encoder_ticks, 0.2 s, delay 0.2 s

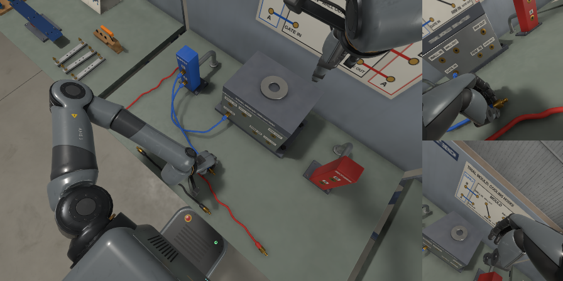R joints 125 44 -79 60 -86 90 -137, 591 5 553, 0 0 -100, 100 0 0, 30, tips 17 24 124, 26 70 125, 6 70 125, -13 40 67. L joints 63 76 -93 136 -162 54 -83, 393 129 19, 4 -12 -99, -99 13 -6, 12, tips 16 -33 123, 25 -61 124, 6 -61 124, -13 -40 61. Torso joints 712. Base. Camera 250 6 871, 27 21 -94, 63 -78 0
3471,2554,1151,2729,1072,3068,491,30,17,24,124,26,70,125,6,70,125,-13,40,67,2764,2917,986,3599,209,2663,1107,12,16,-33,123,25,-61,124,6,-61,124,-13,-40,61,712,0,0,2048

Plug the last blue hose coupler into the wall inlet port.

3470,2553,1151,2728,1072,3067,490,30,17,23,124,25,70,125,6,70,125,-13,40,66,2837,2960,1026,3617,387,2710,1085,0,22,-68,106,23,-42,116,6,-44,116,-13,-40,58,712,0,0,2048
